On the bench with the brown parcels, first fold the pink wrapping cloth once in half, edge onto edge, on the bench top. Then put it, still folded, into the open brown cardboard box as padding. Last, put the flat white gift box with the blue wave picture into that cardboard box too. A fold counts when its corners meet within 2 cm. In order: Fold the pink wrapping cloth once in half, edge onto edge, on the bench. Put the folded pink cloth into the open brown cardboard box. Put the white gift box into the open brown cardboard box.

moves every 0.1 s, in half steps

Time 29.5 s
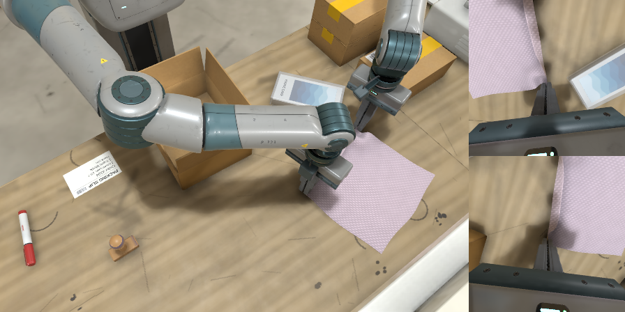C561 R542698340500600500574500433002e457616341 L582698385500600500426500567002e591597463

R461438530 L462438534
R453452539502500501500 L454450541502500501500
R451468540 L454466543
R456476536 L459478537
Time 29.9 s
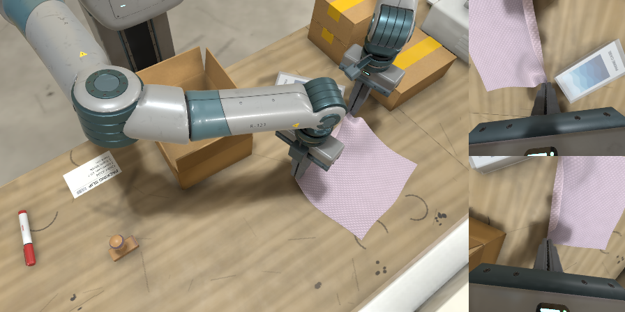C561 R535689346500600501574501433002e452609336 L575688391500600500426500568002e592591469

R469486524501500502500 L474486524
L485494513502500499500
hold
hold
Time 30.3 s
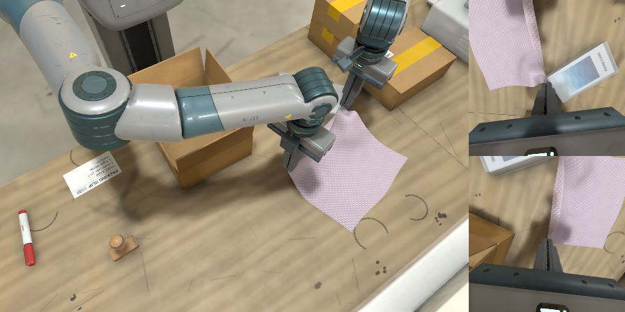C561 R532687349499600501574501433002e449608335 L572687394500600501426499567002e592590471

hold
hold
hold
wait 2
R509490487 L511488486
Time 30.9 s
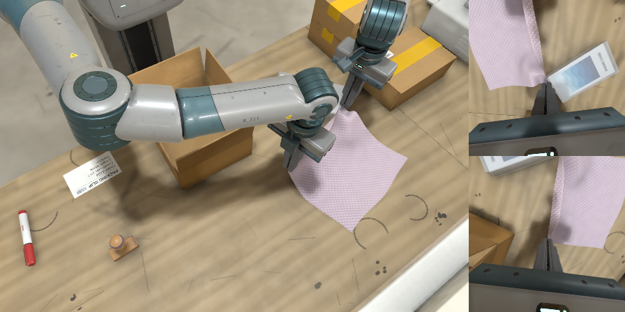C561 R532687349499600501574502433002e449608335 L572687394500600501426499567002e592591471

R521480473499502498500 L523480472
R536474458497502497500 L537474458498500501500e491494471
R544476451e535492525 L546478451e490496467
R548482450494500495500 L552482449e490498465
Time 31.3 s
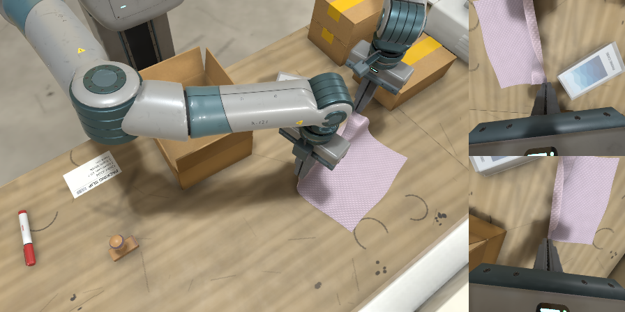C561 R539683342500600500574500432002e453607337 L579683387499600501426499567002e591590468

R552486449494500495500 L554486449
R550496450494500493500 L552496451
R548506452494500493500 L550506452
R545520455494500493500 L545518455
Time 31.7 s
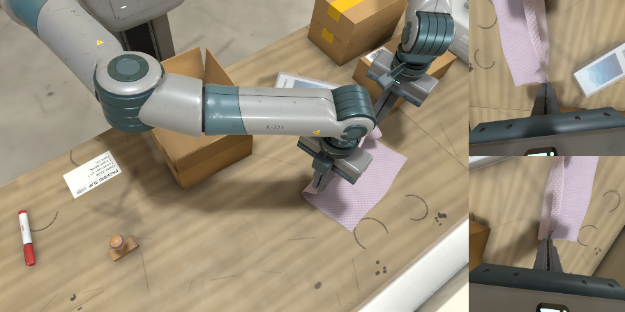C561 R548683334503600498574497432002e460608343 L588683378499600501426499567002e589591461

R541528461494500493500 L542526460
R535532464494500493500 L536530466
R527530471492500494500 L529528472
R515520481 L518518482
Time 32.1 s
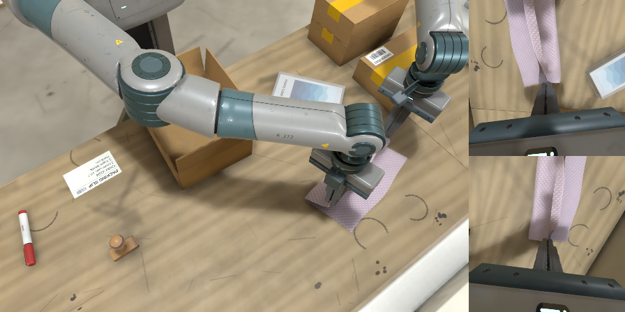C561 R554689328506600495573492433002e466613349 L595689372499600501426499567002e588596454

hold
R498500499
L496498501
hold
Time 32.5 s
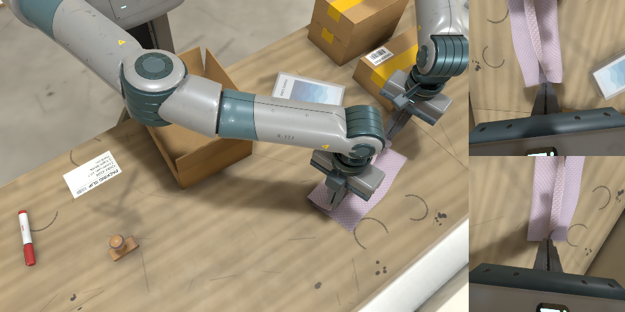C561 R555689327506600494573491433002e467614350 L595689371500600500426500567002e588597453

hold
hold
R502508499497500497500 L503508503
R508518498494500493500 L509520502
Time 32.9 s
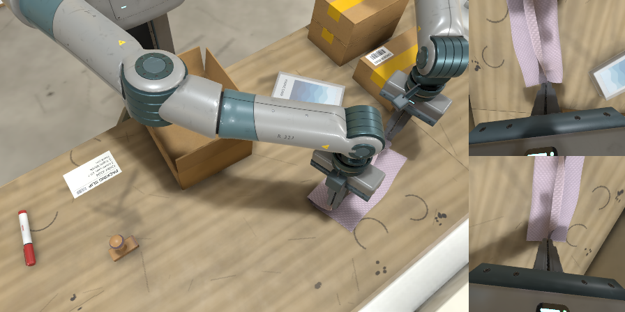C561 R555690327507600493573490433002e467614350 L596690371500600500426500567002e588597453

R511524495493500492500 L513530502499502498500
R512524492493500492500 L516530497
R512520490493500492500 L517524495
R512520490493500492500 L519518492
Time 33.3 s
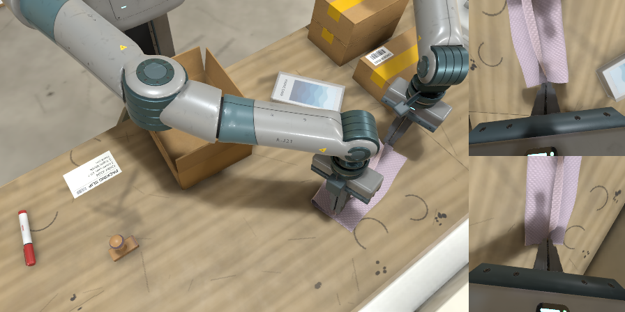C561 R558695326512599490573484433002e467617349 L599696371500600500427500568002e588600452

R511516488494500493500e510508514 L520512490
R511514488494500493500e515508514 L518510490
R508506491e515510514 L515506494
Re509510510
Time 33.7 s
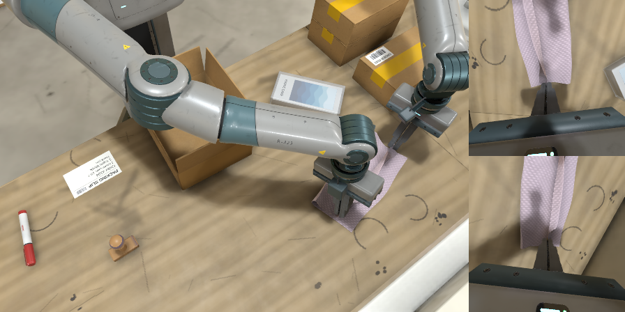C561 R561697324515598487572480434002e467617350 L602698369500600500427500568002e587603449

R495500497
R493498498498500501500
hold
R493498498498500501510 L499496502502500499510
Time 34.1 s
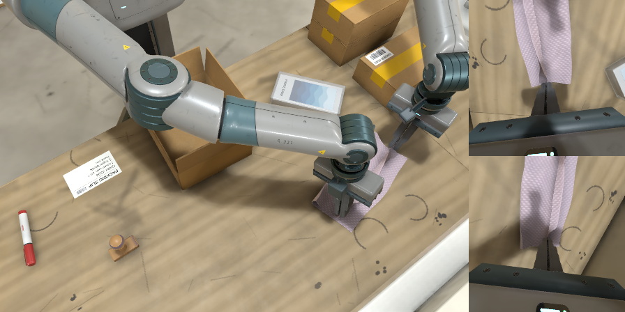C561 R561697324515598487572480434002e467618350 L602698369500600500427500568002e587603449

R495500497 L500498500
R499500496500500500515 L501498498500500500512
R503498495 L502498493
R505494494 L504496493
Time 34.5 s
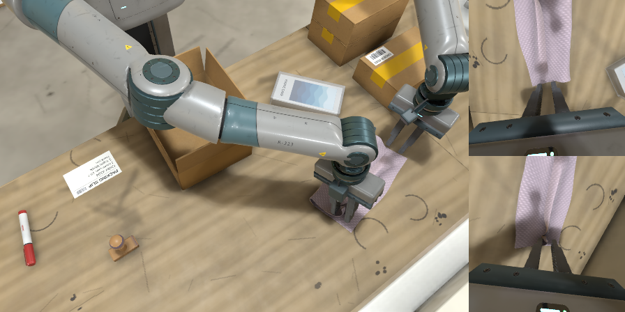C561 R561697323515598487572480434024e468618351 L603698368500600500427500568024e587603449

R505488494 L506490492
R505482494 L506484492
R503470495 L505470494
R499458498 L501456498
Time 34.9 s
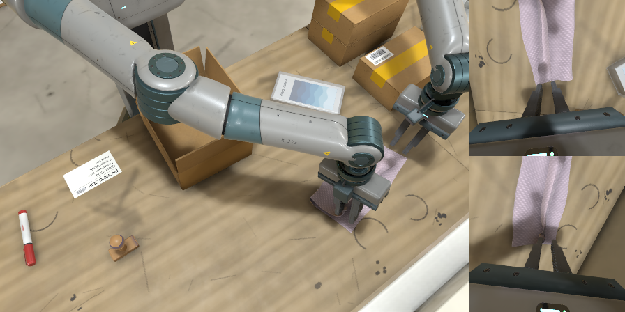C561 R563694321515598487572480434024e470618353 L604695367500600500427500568024e586603447

R495442504 L496438501e495468497
R492432507 L493426504
R488432508 L490426507
R488440510 L488436510
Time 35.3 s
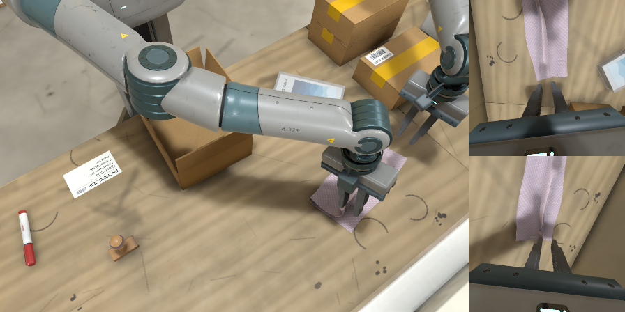C561 R562684322515598486572479434024e469612351 L603684367500600500427500568024e586596449

R488460510 L490456507
hold
hold
hold
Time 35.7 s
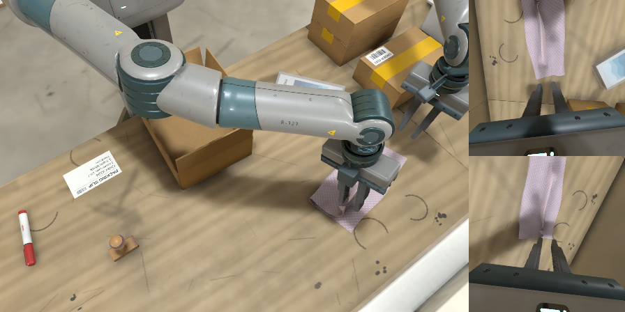C561 R562680323515598487572480434024e467609350 L603680368500600500427500568024e586594450

hold
R475484501501506502505 L486510489500506500508
R452468500503512503513 L477524478502514499522
R421448494508520506500e446456453 L464544463502522501500
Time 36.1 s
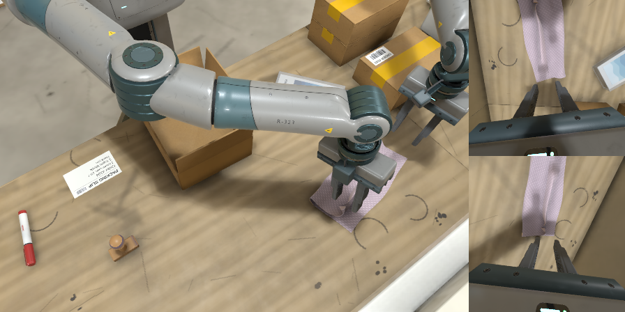C561 R557677323513598487570481431037e465607347 L601682366500600500430500571046e585595448

R400436492512524507508e431452443 L459554454502526501504
R385428491513528509500e420444442 L460558458502524501500
R379424494513530509509e419450445 L470556469500518500500
R377424493514532511500 L482548482
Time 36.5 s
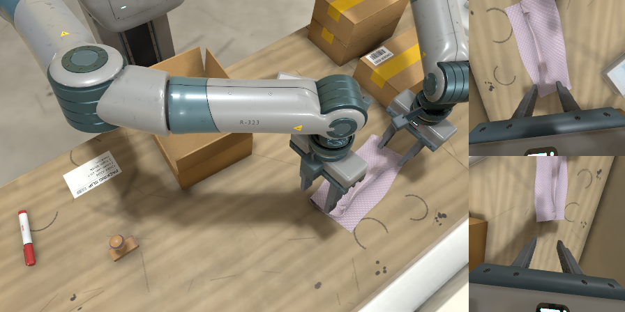C561 R541667321508599491560488421054e450597336 L595691359499600502439498580050e582601439

R374426491515532510508 L492544494
R371434486515534510500 L496536499
R368442479514536511505 L496530501
R367452473511540507500e401474463 L498524501
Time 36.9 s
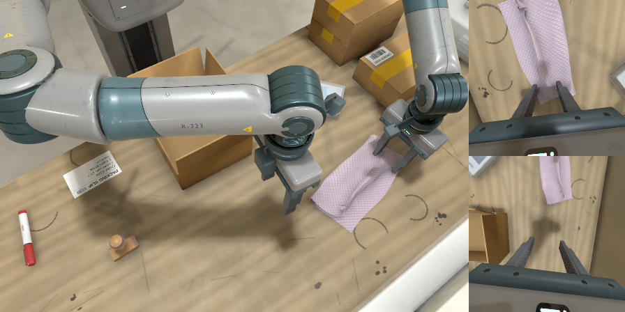C561 R520656319502600498543497410067e433590328 L594699358499600502441498580050e581605438

R367458467506544505505e392474465 L499522502
R368468462502546501500e386476469 L497514505
R368474458502546501506 L493506506500500500506
R370482455502546501500 L492504509
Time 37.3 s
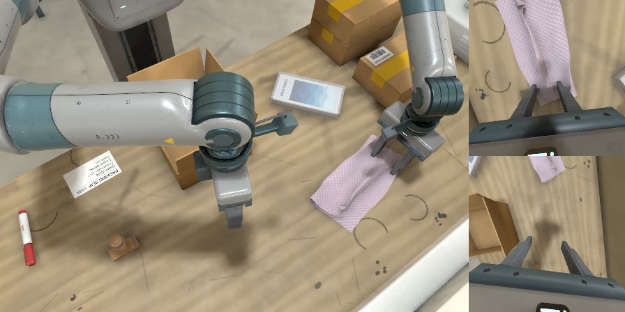C561 R495649311501600499514499401078e412586322 L594701358499600501441499580055e582607438

R369486451502546501505 L493504511502500499510
R369488451501546502500e388498489 L495504510
R371488451501546502505e390500495 L493504511500500500506
R371486453501546502500e392500501 L493504511
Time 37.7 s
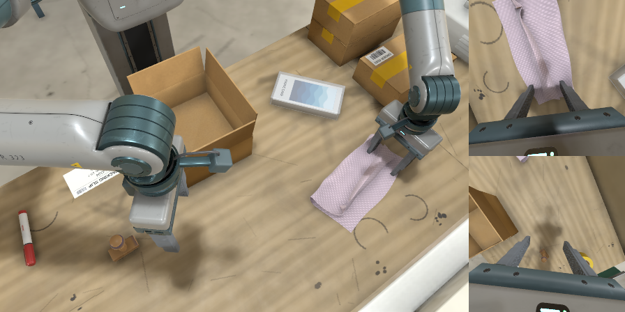C561 R472647302501600500486500401088e391585320 L593701359500600501441499580068e582606439

R371486453501546502506e395506504 L493504511501500502506
R371486453501546502500e398504509 L493504511
R371488453501546502504e402508513 L493506511502500501506
R376486454500544500500e407504517 L493504511
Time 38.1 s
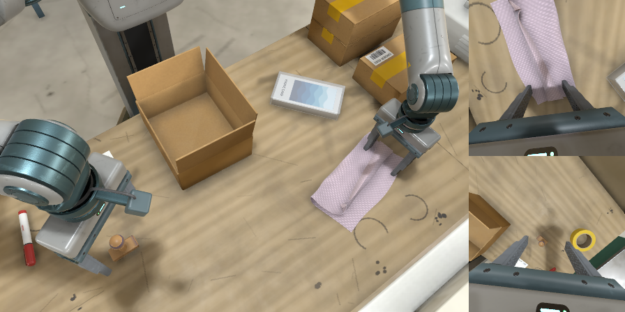C561 R450645294500600500460500408098e372586321 L592701360500600501441499580080e583606440

R383488458500542500500 L496502507
R406490465500534500500 L498486507
R431492477501524502500 L497466505500500500497
R463494488501514502500 L492446500500500500496
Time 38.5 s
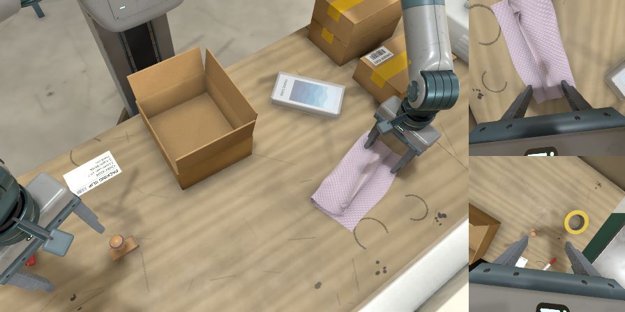C561 R434644288501600500443501418098e358587324 L592698361500600502441498580076e583605441

R484494496499506502503 L483438492500498500495
L462440478500496500500
R499498502 L443446463498494501492e475466466
L427448451498492499500e468466455
